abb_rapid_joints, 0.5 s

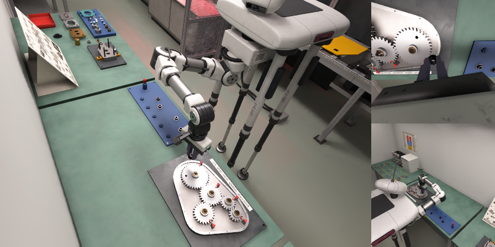R joints 17 106 -84 103 -72 93 -106, 630 286 93, 0 -1 -100, 22 -98 0, 16. Torso joints 574. Base. Camera 1021 680 832, -45 -53 -72, -84 53 13
MoveAbsJ [17.5,106.3,-83.5,103.2,-72.4,92.7,-105.6], vmax, fine, tool0;
g_MoveTo 16.2;
Set_torso [574.0];
Set_base [0.0,0.0,0.0];

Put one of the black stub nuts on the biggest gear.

MoveAbsJ [7.7,105.2,-85.6,93.5,-74.7,93.4,-114.7], vmax, fine, tool0;
g_MoveTo 0.2;
Set_base [0.1,0.0,0.0];
